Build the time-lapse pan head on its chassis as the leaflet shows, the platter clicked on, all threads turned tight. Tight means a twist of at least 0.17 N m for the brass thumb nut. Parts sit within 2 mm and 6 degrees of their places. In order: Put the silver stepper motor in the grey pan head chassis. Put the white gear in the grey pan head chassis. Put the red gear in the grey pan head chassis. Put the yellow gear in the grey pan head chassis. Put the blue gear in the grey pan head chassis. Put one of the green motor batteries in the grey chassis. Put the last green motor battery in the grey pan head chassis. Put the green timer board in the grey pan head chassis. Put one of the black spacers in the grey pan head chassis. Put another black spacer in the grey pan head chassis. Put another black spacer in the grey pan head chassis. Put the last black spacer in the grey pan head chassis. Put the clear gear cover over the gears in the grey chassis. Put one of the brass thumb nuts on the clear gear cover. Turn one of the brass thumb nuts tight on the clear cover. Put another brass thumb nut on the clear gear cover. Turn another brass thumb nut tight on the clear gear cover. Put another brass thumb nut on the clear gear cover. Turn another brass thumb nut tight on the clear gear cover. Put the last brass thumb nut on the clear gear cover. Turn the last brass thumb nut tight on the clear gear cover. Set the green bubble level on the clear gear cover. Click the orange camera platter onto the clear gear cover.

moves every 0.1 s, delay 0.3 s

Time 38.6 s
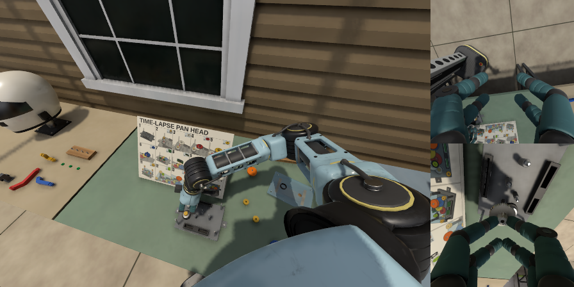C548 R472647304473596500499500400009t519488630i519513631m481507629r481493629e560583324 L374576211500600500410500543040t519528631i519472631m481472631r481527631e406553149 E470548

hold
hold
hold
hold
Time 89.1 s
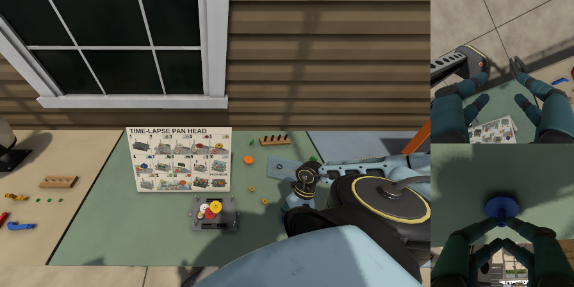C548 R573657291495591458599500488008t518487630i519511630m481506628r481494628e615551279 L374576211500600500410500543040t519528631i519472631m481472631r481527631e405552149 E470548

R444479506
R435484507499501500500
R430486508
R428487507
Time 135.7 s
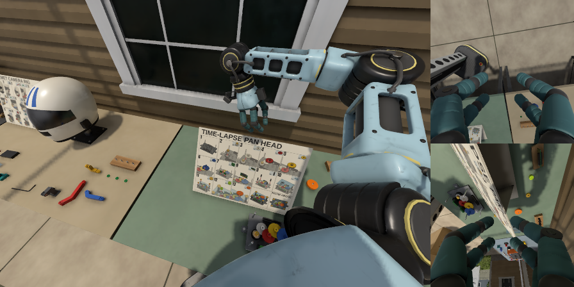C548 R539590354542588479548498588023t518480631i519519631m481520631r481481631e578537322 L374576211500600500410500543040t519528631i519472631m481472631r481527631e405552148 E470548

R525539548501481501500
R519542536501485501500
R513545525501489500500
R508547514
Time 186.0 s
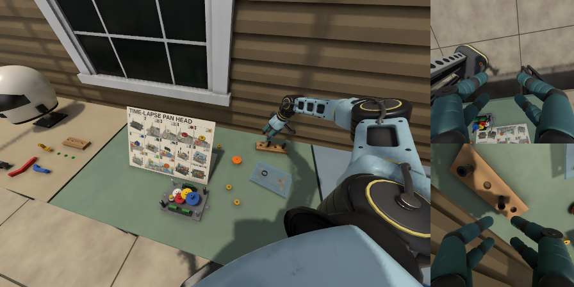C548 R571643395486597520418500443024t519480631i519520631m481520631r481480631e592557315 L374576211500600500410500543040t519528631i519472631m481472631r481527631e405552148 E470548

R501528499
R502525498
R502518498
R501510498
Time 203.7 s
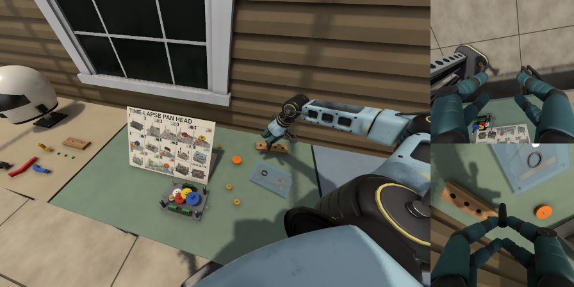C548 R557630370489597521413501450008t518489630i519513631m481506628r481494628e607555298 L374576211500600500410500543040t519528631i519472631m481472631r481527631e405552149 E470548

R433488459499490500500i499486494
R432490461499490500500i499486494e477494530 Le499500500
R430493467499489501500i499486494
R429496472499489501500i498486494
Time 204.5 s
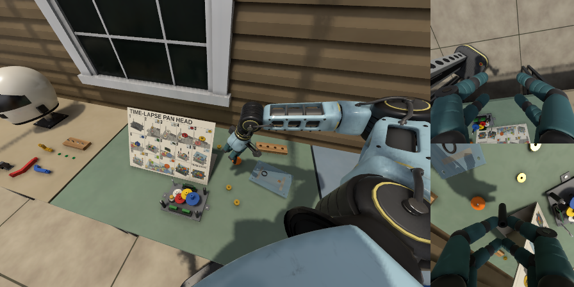C548 R511624347484597518427501432008t518489630i519513631m481506628r481494628e592554316 L374577211500600500410500543040t519528631i519472631m481472631r481527631e405553149 E470548

R424501485500490501500i498486494e425486527 Le499500499
R424502485500490501500i498486494
R424502485500490501500i498486494
R426504486500491501500i498486494
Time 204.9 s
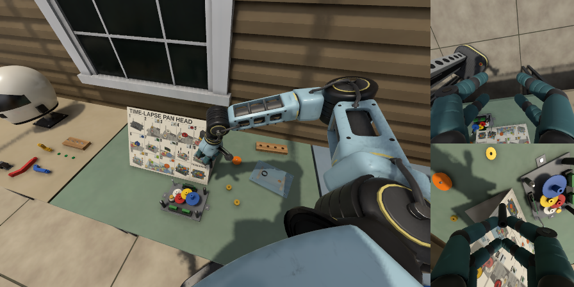C548 R483624341482597515436500423008t518489630i519513631m481506628r481494628e569549328 L374576211500600500410500543040t519528631i519472631m481472631r481527631e405553149 E470548

R433508487500491501500i498486494
R443513488500492501500i498486494
R458517491i498486494
R471518494500496502500i498486494
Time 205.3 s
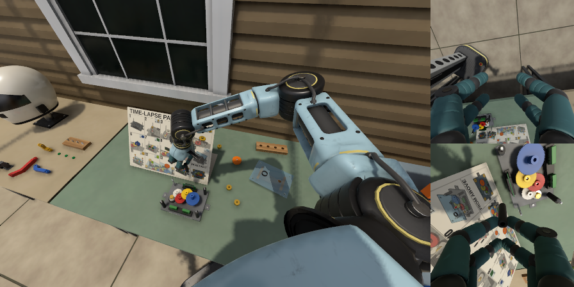C548 R458627337481597513445500417008t518489630i519513631m481506628r481494628e545551331 L374577211500600500410500543040t519528631i519472631m481472631r481527631e406553148 E470548

R485517496i498486494
R494515498i498486494
Ri498486494
Ri498486494
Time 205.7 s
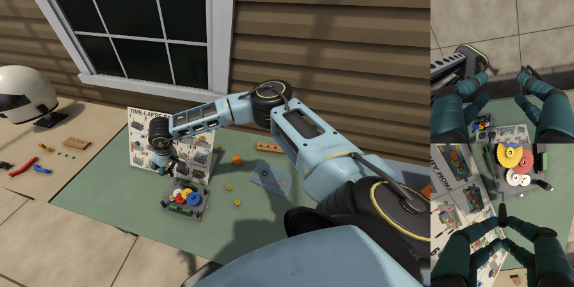C548 R449632335480597512449500414008t518489630i519513631m481506628r481494628e534556330 L374577211500600500410500543040t519528631i519472631m481472631r481527631e406553148 E470548

R501501500i498486494
Ri498486494e499497500
Ri498486494
Ri497486494
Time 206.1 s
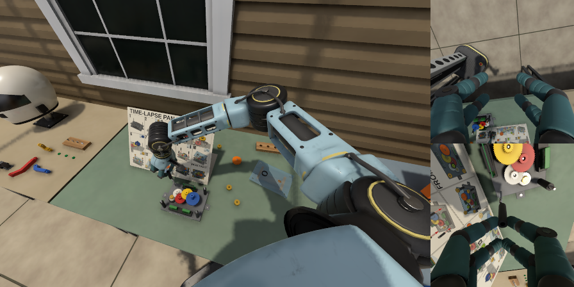C548 R448634335479597512449500414008t518489630i519513631m481506628r481494628e533557329 L374577211500600500410500543040t519528631i519472631m481472631r481527631e406553148 E470548

Ri497486494
Ri497486494
Ri497486494
Ri497486494
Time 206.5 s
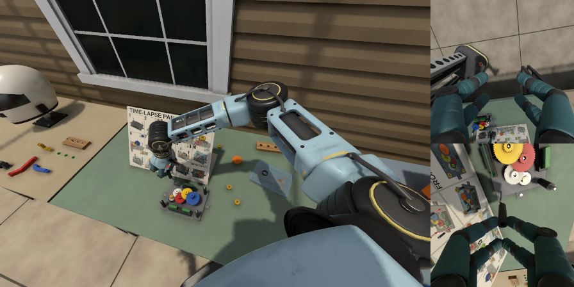C548 R448634335479597512449500414008t518489630i519513631m481506628r481494628e532555329 L374576211500600500410500543040t519528631i519472631m481472631r481527631e405553149 E470548

R502500500i497486494
Ri497486494
Ri497486494
Ri497486494
Ri497486494
Ri497486494
Ri497486494
R502500500i497486494
R503502500i497486494
R503504501i497486494
R503507501i497486494
R503508501i497486494
R502507500i497486494
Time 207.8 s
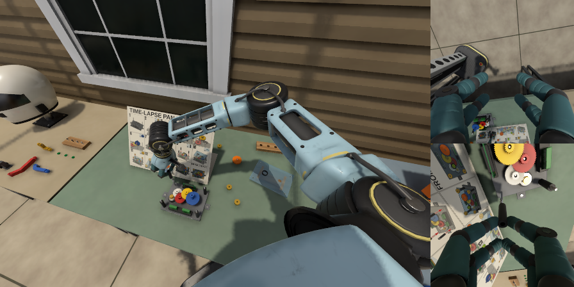C548 R449634335479597512449500414008t518489630i519513631m481506628r481494628e533556330 L374576211500600500410500543040t519528631i519472631m481472631r481527631e405553149 E470548

R502505500t501509496i497486494
Ri496486494
Ri496486494
Rt500509497i496486494
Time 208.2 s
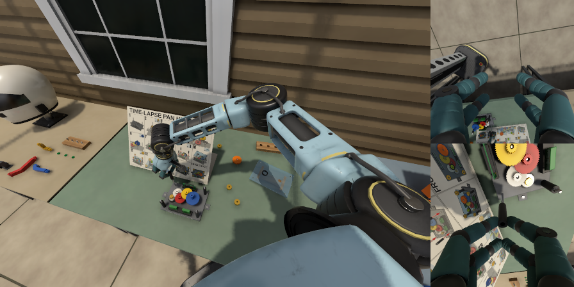C548 R449637336479597512449500414008t519489630i519513631m481506628r481494628e533557329 L374576211500600500410500543040t519528631i519472631m481472631r481527631e405553149 E470548

Ri496486494
Ri497486494
R501500499i497486494
R501505499i497486494
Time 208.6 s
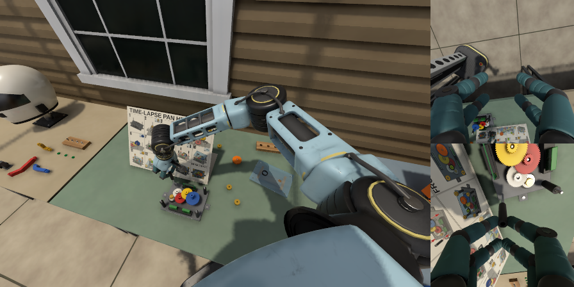C548 R449637336479597512449500414008t519489630i519513631m481506628r481494628e533557329 L374576211500600500410500543040t519528631i519472631m481472631r481527631e405553149 E470548

R501512499i497486494
R501521500i497486494
R501527500i497486494
R502530499i497486494
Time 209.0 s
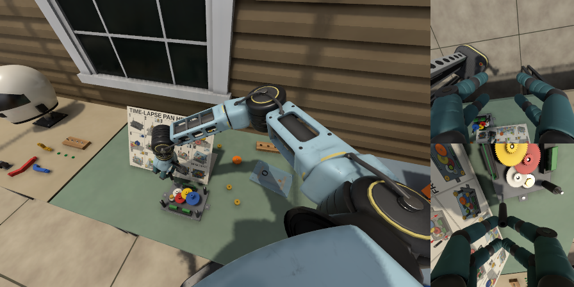C548 R449640336479597512449500414008t519489631i519513631m481506628r481494628e532558329 L374576211500600500410500543040t519528631i519472631m481472631r481527631e405553149 E470548

R502528499i497486494
R502522499i497486494
R501514499i497486494
R501507500i497486494
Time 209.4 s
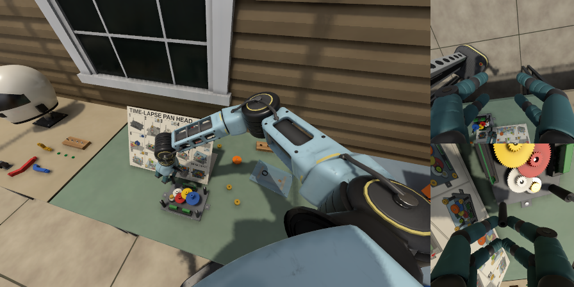C548 R449648336479597512449499414008t519489631i519513631m481506628r481494628e530563328 L374576211500600500410500543040t519528631i519472631m481472631r481527631e405553149 E470548

Ri497486494
Ri497486494
Ri497486494
Ri497486494
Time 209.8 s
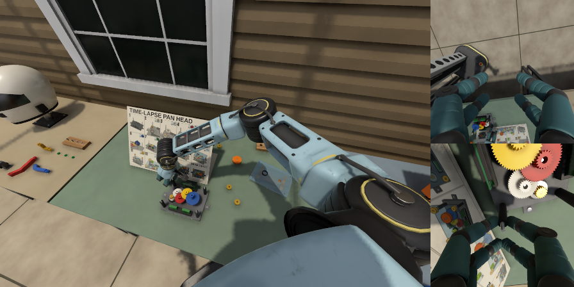C548 R449652336479597512449500414008t519489631i519513631m481506628r481494628e530565328 L374576211500600500410500543040t519528631i519472631m481472631r481527631e405553149 E470548

Ri497486494
Rt500504499i498493498m500497499r500503499
Rt500499500i500501500m500499500r500499500
Rt500498500i500502500m500502500r500498500
Rt500496500i500504500m500504500r500496500
Rt500496500i500504500m500505500r500496500
Rr500497500
Rt500497500i500501500m500506501r500495501
Rm500506502r500495502
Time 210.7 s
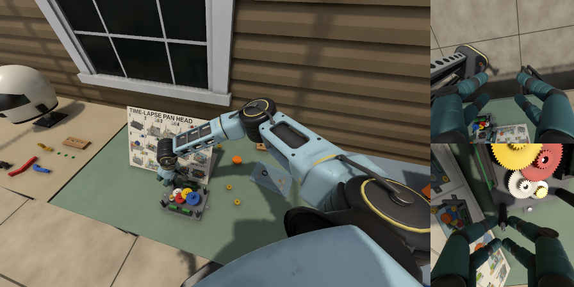C548 R449652336479597512449500414014t519486631i519516631m481508628r481491628e530565328 L374576211500600500410500543040t519528631i519472631m481472631r481527631e405553149 E470548

Rm500506502r500494502
Ri500501500m500505502
Rt500499500r500497501
hold
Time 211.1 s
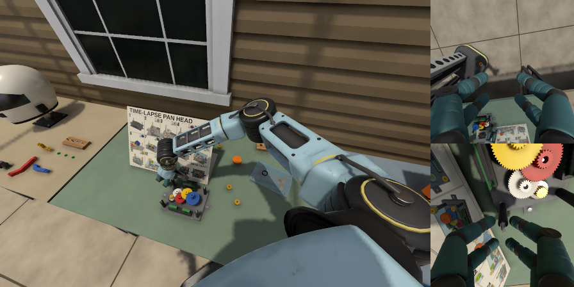C548 R449652335479597512449500414019t519482631i519518631m481514630r481486629e530565328 L374576211500600500410500543040t519528631i519472631m481472631r481527631e405553149 E470548

hold
R502495500
R502488500
R502478500
R501471500
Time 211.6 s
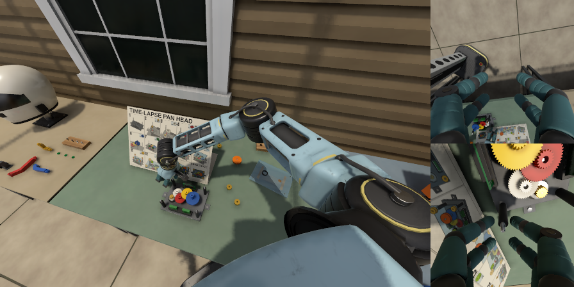C548 R449652335479597512449500414021t519481631i519519631m481518631r481482631e530565328 L374576211500600500410500543040t519528631i519472631m481472631r481527631e405553149 E470548

R501471499
R501477499
R501486499
hold
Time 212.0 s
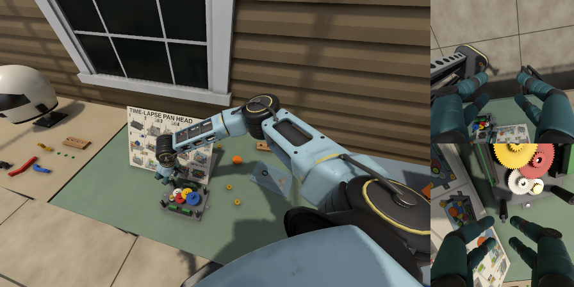C548 R449645336479597512449500414021t519481631i519519631m481518631r481482631e532561329 L374576211500600500410500543040t519528631i519472631m481472631r481527631e405553149 E470548

R501497500
hold
hold
hold
